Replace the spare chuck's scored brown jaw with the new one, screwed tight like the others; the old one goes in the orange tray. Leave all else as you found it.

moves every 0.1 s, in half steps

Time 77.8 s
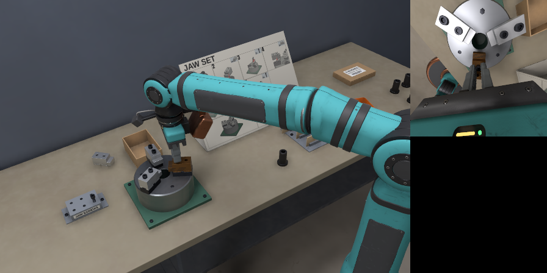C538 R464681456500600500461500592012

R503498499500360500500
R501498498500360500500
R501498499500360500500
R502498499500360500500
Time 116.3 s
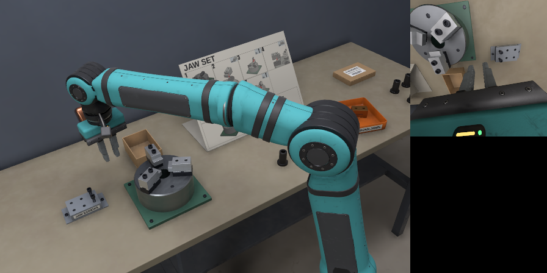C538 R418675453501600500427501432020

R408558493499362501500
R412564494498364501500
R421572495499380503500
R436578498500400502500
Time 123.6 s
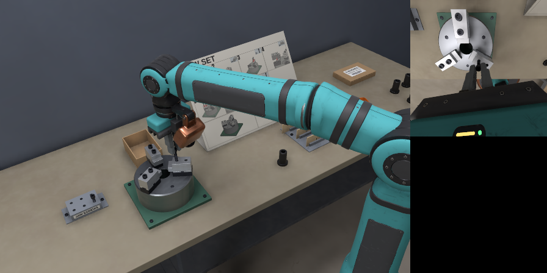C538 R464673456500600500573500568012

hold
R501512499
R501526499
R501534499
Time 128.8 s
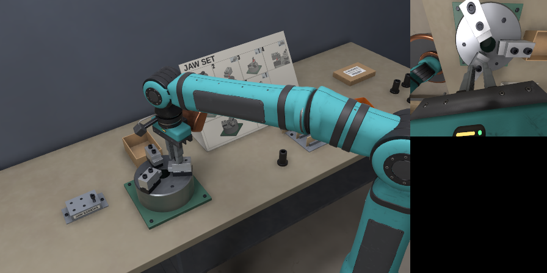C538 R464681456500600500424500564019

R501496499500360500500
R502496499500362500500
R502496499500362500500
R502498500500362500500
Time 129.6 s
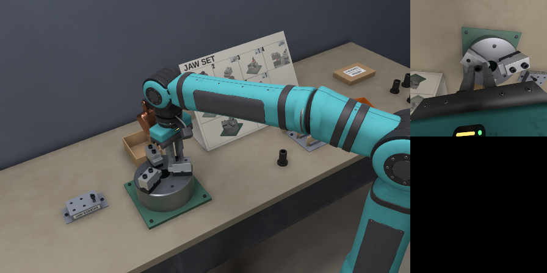C538 R464681456500600500440500420019

R503496500500362500500
R502498499500360500500
R502498499500360500500
R502498500500360500500
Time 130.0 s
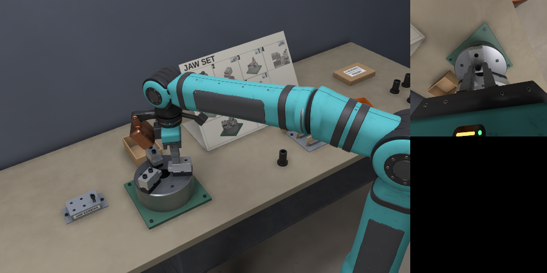C538 R464681456500600500518500402019

R502496500498362500500
R502496499498362499500
R501496498500362500500
R501498498500360500500
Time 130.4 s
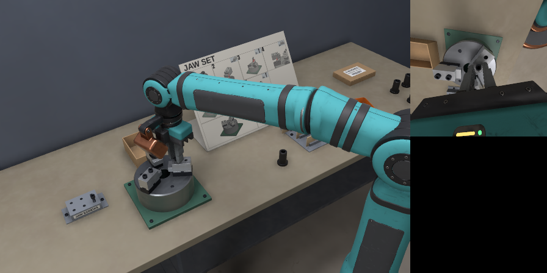C538 R464681456500600500583500445019

R502498499500360500500
R502498499500362500500
R502496499500372500500
R502496500500412500500
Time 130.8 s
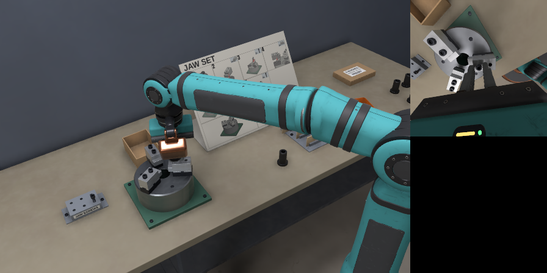C538 R464681456500600500598500520019

R502496500500454498481
hold
hold
hold
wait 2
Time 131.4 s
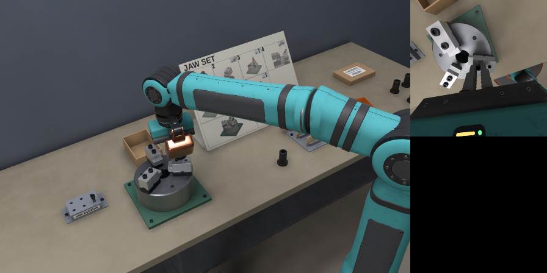C538 R464680456501600500595499532011

R501498498499546502500
R501498498499592502500
R501498498499626502500
R500498498500636502500
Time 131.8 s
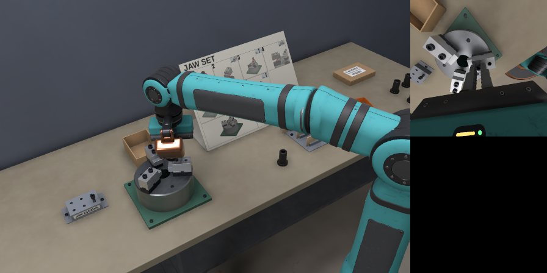C538 R464680456500600500600500492011

R500498498500638502500
R499498498501638502500
R501498497501640502500
R500498497501640502500
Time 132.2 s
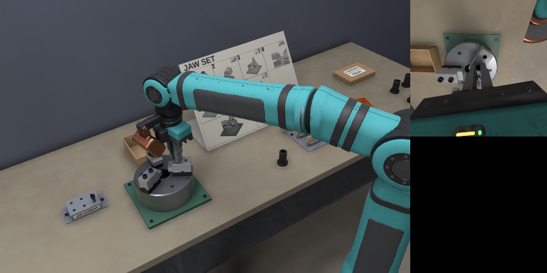C538 R464681456500600500563500422011

R500498497500640500500
R501498498500638500500
R501498498500638500500
R500500498502638502500
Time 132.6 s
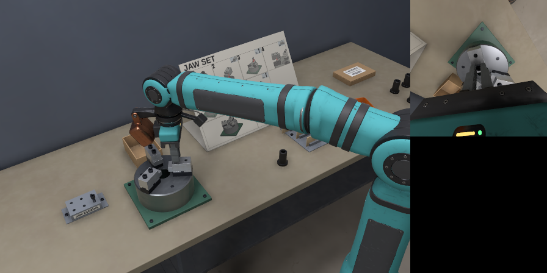C538 R464681456500600500486500401011

R500500498502640502500
R501500497501640502500
R501500497500640500500
R500500497500638500500
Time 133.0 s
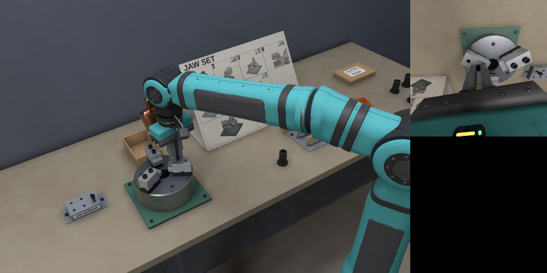C538 R464681456500600500418500442011

R500500497500638500500
R501500498500640500500
R500500498500640500500
R500500498500640500500
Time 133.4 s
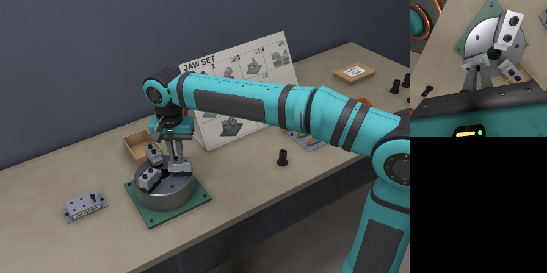C538 R464681456500600500402500520011

R500500498500638500500
R499500498500638500500
R500500497500638500500
R500500497500640500500
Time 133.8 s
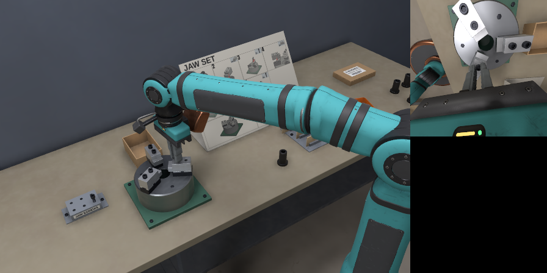C538 R464681456500600500447500585011

R499500497500640500500
R499500497500638500500
R500500498500610502500
R500498498500566502515
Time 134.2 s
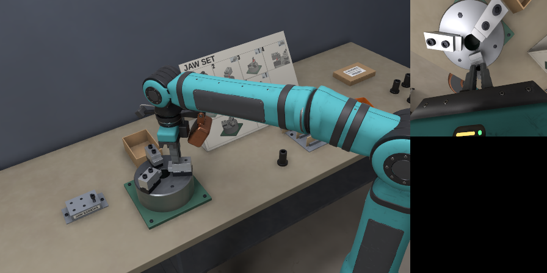C538 R464681456501600500522500597011

R500498498500528502508
hold
hold
R502498499500498500500
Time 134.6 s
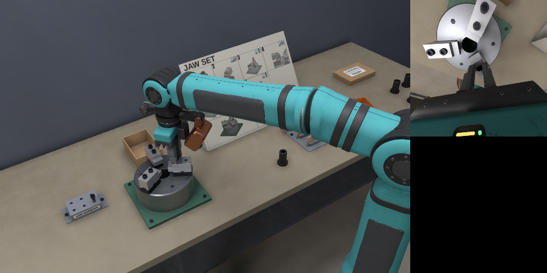C538 R464681456500600500534500594019

R502498499500470500500
R502498499500428500500
R502498499500390500500
R502498498500368500500
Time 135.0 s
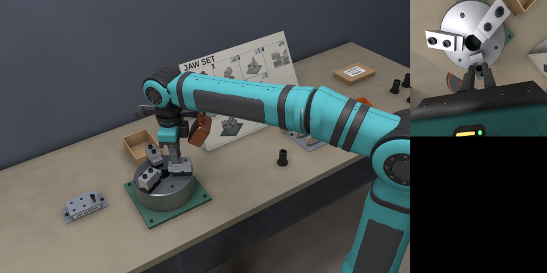C538 R464681456500600500502500600019

R502498498500362500500
R502498498500360500500
R503498499500360500500
R503498499500360500500
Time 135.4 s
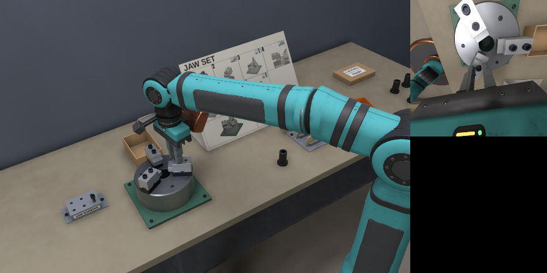C538 R464681456500600500429500570019

R501498499500362500500
R502498499500362500500
R502498499500362500500
R502498500500360502500
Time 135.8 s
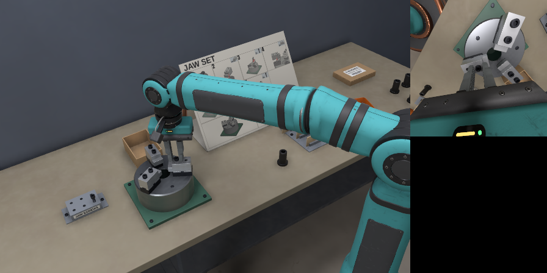C538 R464681456501600500400501497019

R502498500500360502500
R502498499500360502500
R503498499500362500500
R501498498500362500500
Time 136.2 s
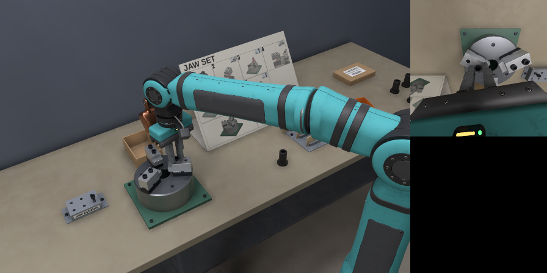C538 R464681456500600500434500425019

R502496499500362500500
R502496499500360500500
R502498499500360500500
R502498500500360500500
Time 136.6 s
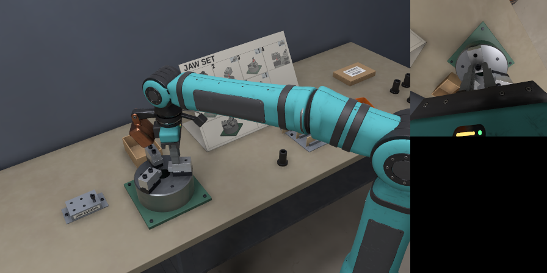C538 R464681456500600500509500400019

R502498500500362500500
R502498499500362500500
R503498499500360500500
R501498498498360499500
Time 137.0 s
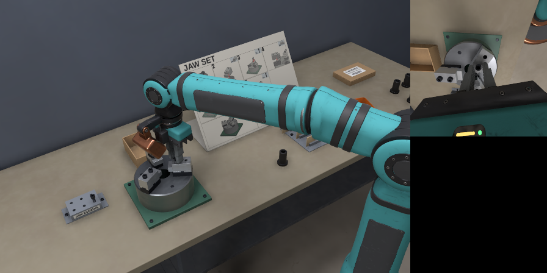C538 R464681456500600500579500438019

R502498499499360498500
R502498499499362498500
R502498500500376500500
R502498500500416500500
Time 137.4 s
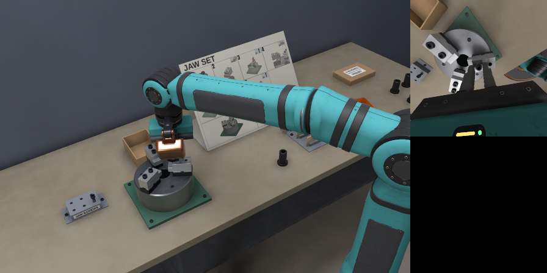C538 R464681456500600500599500514019

R502498500500458500481
hold
hold
hold
hold
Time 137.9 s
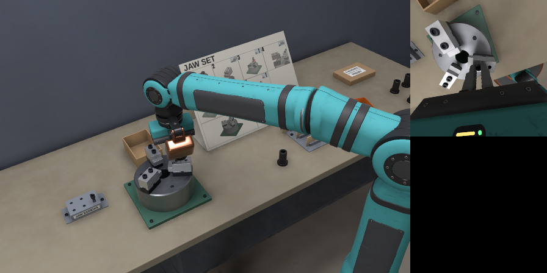C538 R464681456500600500595500532012

hold
R501498498500546500500
R501498498500592500500
R501498498500626500500
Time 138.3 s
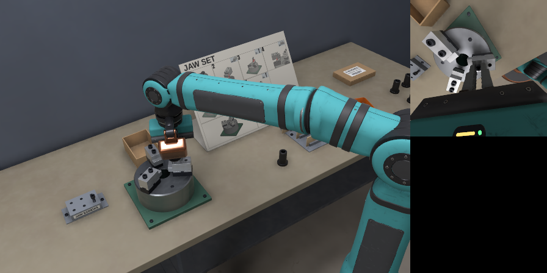C538 R464681456501600500600499501012

R500498498500636502500
R500498498500638502500
R499498498501640502500
R499498498501640502500
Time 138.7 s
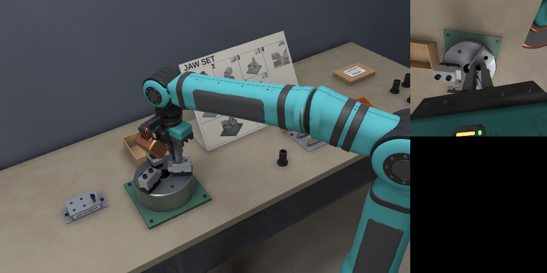C538 R464681456501600500577499436012

R500498497501640502500
R501498498502638501500
R501498498502638501500
R501498498501638502500
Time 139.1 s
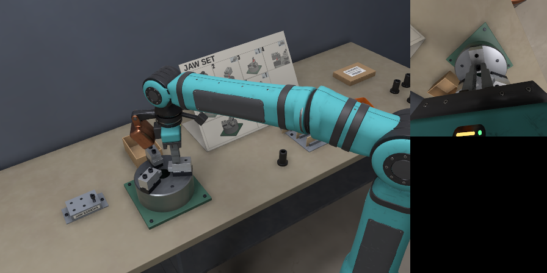C538 R464681456500600500496500400012

R500498498502640502500
R500498498500640502500
R501498497500640500500
R501498497500638500500
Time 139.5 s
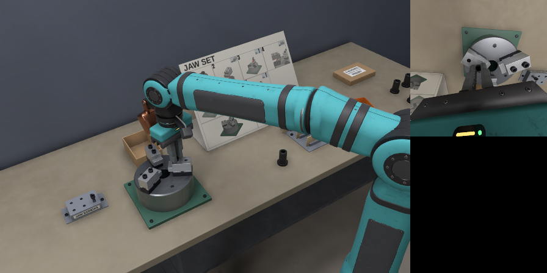C538 R464681456500600500424500435012

R500498497500638500500
R500498497500638500500
R501498498500640500500
R500498498500640500500
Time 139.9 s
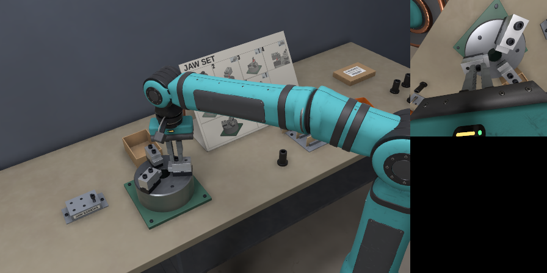C538 R464681456500600500400500510012

R500498498500640500500
R500498498500640500500
R499498498500638500500
R500498497500638500500
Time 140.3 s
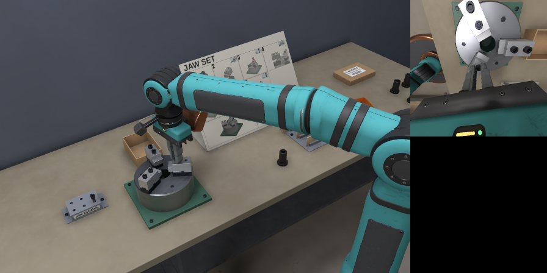C538 R464681456500600500439500579012

R500498497501638501500
R499498497502640501500
R499498497500638500500
R500498498500610502500
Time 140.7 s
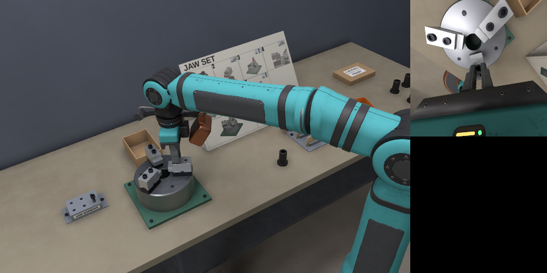C538 R464681456501600500515499599012

R500498498498566502514
R500498498498528502507
hold
R499498498500500500500
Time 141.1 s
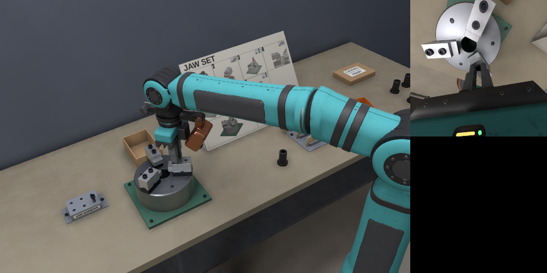C538 R464681456500600500535500594015

hold
hold
hold
R502496499500472500500
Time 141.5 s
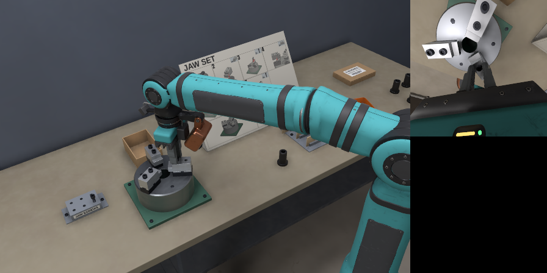C538 R464681456500600500534500594019

R502498499500428500500
R502498499500388500500
R502498498500368500500
R502496498500362500500
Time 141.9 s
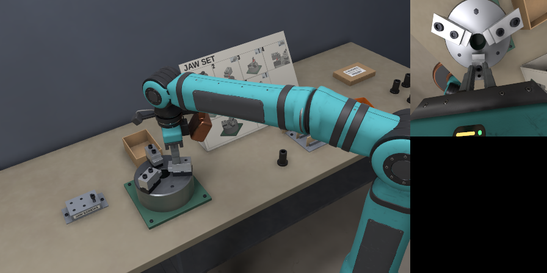C538 R464681456500600500473500596019

R502496498500362500500
R503498499500360500500
R503498499500360500500
R501498499500360500500
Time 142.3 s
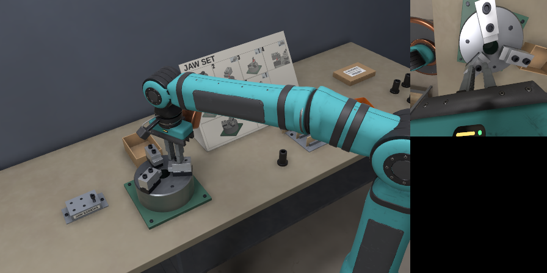C538 R464681456500600500411500546019

R502498499500362500500
R502498499500362500500
R502498500500362500500
R502496500500360500500
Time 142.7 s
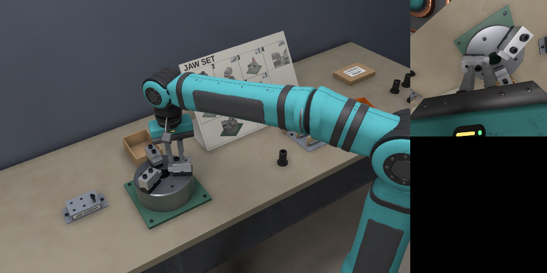C538 R464681456501600500406501467019

R502496499500360502500
R503498499499360502500
R501498498499362502500
R502498499500362500500
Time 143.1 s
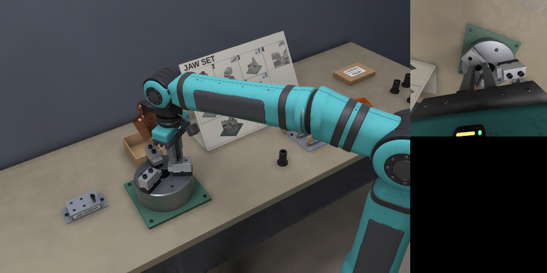C538 R464681456500600500450500413019

R502498499500360500500
R502498499500360500500
R502498500500360500500
R502496500500362500500
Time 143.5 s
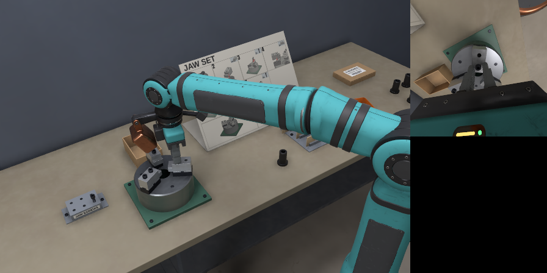C538 R464681456500600500539500408019

R503496499500362500500
R503496499500362500500
R501498498500360500500
R502498499499360498500
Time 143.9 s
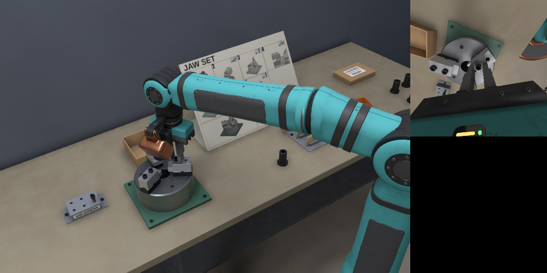C538 R464681456500600500594500465019

R502498499499362498500
R502498499499376498500
R502498500500416500500
R502498500500458500481
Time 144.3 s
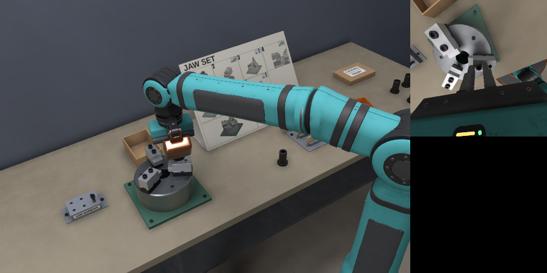C538 R464681456500600500596500529018

hold
R501498498
hold
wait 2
R501498498500546500500
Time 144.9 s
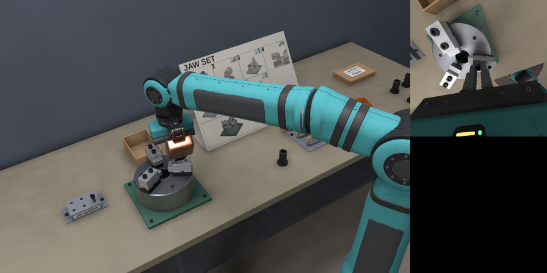C538 R464681456500600500595500531011

R501498498500592500500
R501498498500626500500
R500498498500636502500
R500498498500638502500
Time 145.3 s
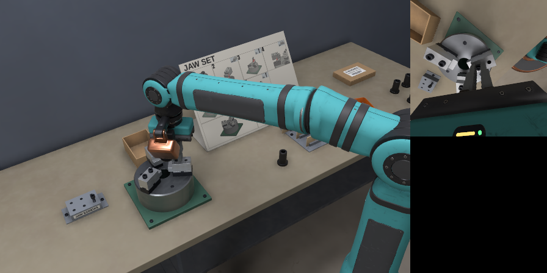C538 R464681456501600500596499472011

R499498498501638502500
R501498497501638502500
R500498497501640502500
R500498497502640501500
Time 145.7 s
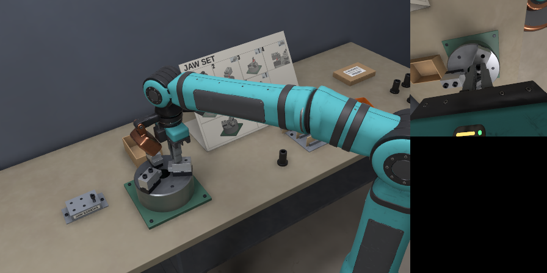C538 R464681456500600500545500411011

R501498498500640500500
R501498498500638500500
R500498498500638502500
R500498498500640502500
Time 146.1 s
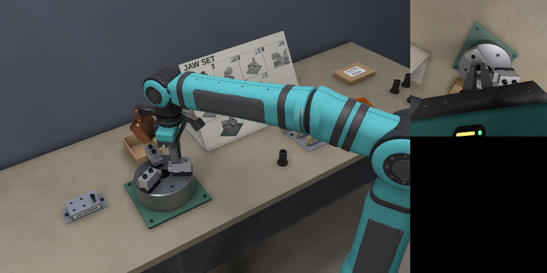C538 R464681456500600500466500406011

R501498497501640502500
R501498497500640500500
R500498497500638500500
R500498497500638500500
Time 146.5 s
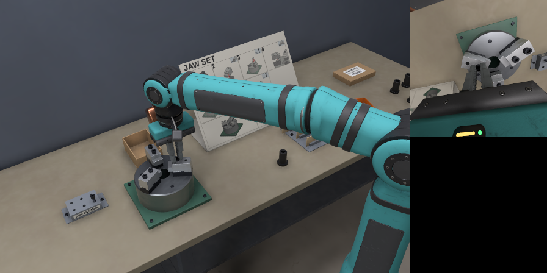C538 R464681456500600500413500451011

R501498498500640500500
R500498498500640500500
R500498498500640500500
R500498498500638500500
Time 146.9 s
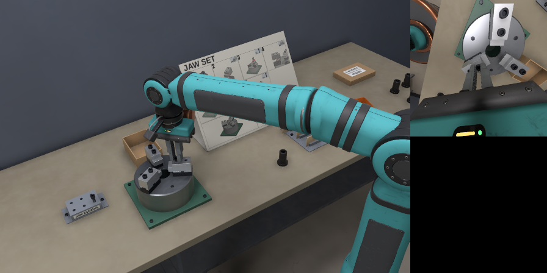C538 R464681456500600500408500540011

R499498498500638500500
R500498497500638500500
R500498497500640500500
R499498497500640500500
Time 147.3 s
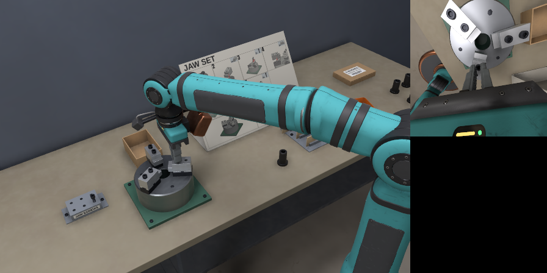C538 R464681456500600500456500590011

R499498497500638500500
R500498498500610502500
R500498498500566502514
R500498498500528502508
